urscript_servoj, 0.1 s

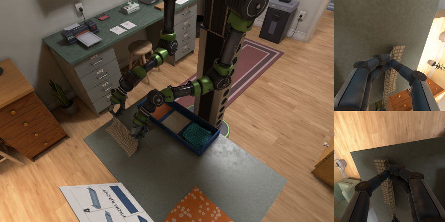R joints -15 2 94 -24 -36 -152, 618 -97 73, 39 -1 -92, -92 1 -39, 0, tips 0 -6 146, 12 7 147, -12 5 147. L joints -19 4 93 -31 -40 -146, 618 114 74, 39 2 -92, 92 3 39, 0, tips 0 8 144, 12 -6 145, -12 -4 147. Torso joints 700. Base. Camera 828 678 950, -38 -52 -77, -75 65 -7
servoj([-0.2672, 0.0430, 1.6332, -0.4203, -0.6348, -2.6500]) # right
rq_move(255) # right
set_thumb([0.000, -0.006, 0.146]) # right
set_index([0.012, 0.007, 0.147]) # right
set_middle([-0.012, 0.005, 0.147]) # right
servoj([-0.3346, 0.0656, 1.6224, -0.5417, -0.6949, -2.5551]) # left
rq_move(255) # left
set_thumb([0.000, 0.008, 0.144]) # left
set_index([0.012, -0.006, 0.145]) # left
set_middle([-0.012, -0.004, 0.147]) # left
set_torso([0.700])
set_base([0.000, 0.000, 0.0000])

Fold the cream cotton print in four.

servoj([-0.2879, -0.0221, 1.6430, -0.5413, -0.5497, -2.5256]) # right
set_thumb([0.000, 0.003, 0.142]) # right
set_index([0.012, 0.001, 0.145]) # right
set_middle([-0.012, -0.002, 0.144]) # right
servoj([-0.3570, 0.0023, 1.6284, -0.6618, -0.6167, -2.4274]) # left
set_thumb([0.000, 0.004, 0.143]) # left
set_index([0.012, -0.005, 0.144]) # left
set_middle([-0.012, 0.002, 0.144]) # left
set_base([0.000, 0.000, 0.0002])
